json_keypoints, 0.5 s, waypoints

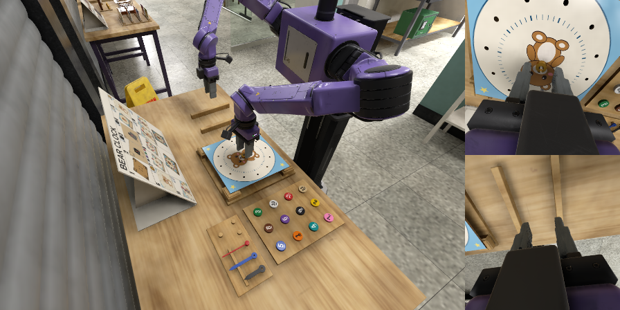R 459 -108 133, 0 1 -100, 17 -99 -1, 40. L 423 213 71, -1 0 -100, -31 95 0, 37. Base. Camera 636 738 646, -21 -65 -73, -95 32 -2
{"right": {"points": [459.2, -108.4, 253.5, 454.0, -78.1, 133.7, 464.0, -137.3, 133.3]}, "left": {"points": [423.4, 213.4, 191.2, 413.9, 240.4, 71.3, 431.5, 186.1, 71.2]}, "base": [0.0, 0.0, 0.000]}

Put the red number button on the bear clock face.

{"right": {"points": [458.7, -108.4, 253.7, 453.6, -78.1, 133.9, 463.5, -137.2, 133.5]}, "left": {"points": [405.1, 258.2, 207.3, 379.2, 271.9, 87.5, 429.4, 244.5, 87.2]}, "base": [0.2, 0.0, 0.000]}
